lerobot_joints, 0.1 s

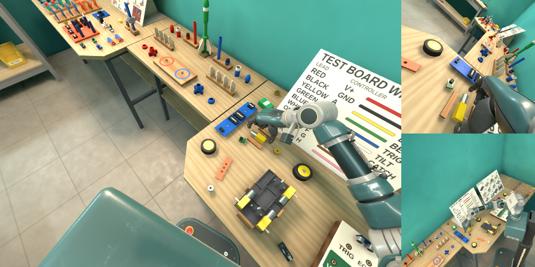R joints 47 32 -56 94 70 -65 -28, 525 0 792, 0 0 -100, 28 96 0, 53, tips 15 0 124, 15 94 125, 6 43 74, -10 40 66, -21 39 59. Torso joints 648. Base. Head 28 58. Camera 114 30 1354, 46 25 -85, 48 -88 0
{"j1.pos": 46.8, "j2.pos": 31.8, "j3.pos": -56.1, "j4.pos": 94.3, "j5.pos": 70.5, "j6.pos": -65.2, "j7.pos": -27.5, "grip.pos": 55, "thumb_x.pos": 14.9, "thumb_y.pos": 0.2, "thumb_z.pos": 124.5, "index_x.pos": 14.9, "index_y.pos": 93.6, "index_z.pos": 125.4, "middle_x.pos": 6.1, "middle_y.pos": 43.3, "middle_z.pos": 74.4, "ring_x.pos": -9.7, "ring_y.pos": 39.8, "ring_z.pos": 65.6, "little_x.pos": -20.9, "little_y.pos": 39.4, "little_z.pos": 59.1, "t1.pos": 647.5, "forward.pos": 0.0, "left.pos": 0.0, "turn_left.pos": 0.0, "pan.pos": 28.4, "tilt.pos": 58.3}

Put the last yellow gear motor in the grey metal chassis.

{"j1.pos": 45.8, "j2.pos": 31.6, "j3.pos": -56.3, "j4.pos": 93.4, "j5.pos": 70.3, "j6.pos": -64.0, "j7.pos": -28.8, "grip.pos": 56, "thumb_x.pos": 14.9, "thumb_y.pos": 0.0, "thumb_z.pos": 124.4, "index_x.pos": 15.0, "index_y.pos": 93.7, "index_z.pos": 125.3, "middle_x.pos": 6.1, "middle_y.pos": 43.3, "middle_z.pos": 74.5, "ring_x.pos": -9.7, "ring_y.pos": 39.9, "ring_z.pos": 65.8, "little_x.pos": -20.7, "little_y.pos": 39.4, "little_z.pos": 59.1, "t1.pos": 647.5, "forward.pos": 0.0, "left.pos": 0.0, "turn_left.pos": 0.0, "pan.pos": 28.4, "tilt.pos": 58.3}
